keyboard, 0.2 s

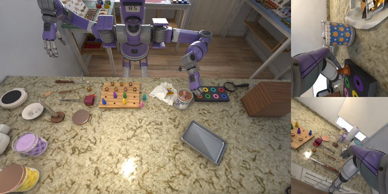R -491 487 680, 0 100 0, -7 0 -100, 96, tips 15 -12 123, 21 106 124, 4 106 125, -13 107 122. L 370 639 491, 72 65 -23, 33 -3 94, 5, tips 16 -32 124, 16 -59 126, 6 -45 64, -10 -42 57. Base. Camera 694, 3 82 58, 100 -4 0

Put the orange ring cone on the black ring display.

L> a1 f3 thumb 0 4 1 index 0 -5 1
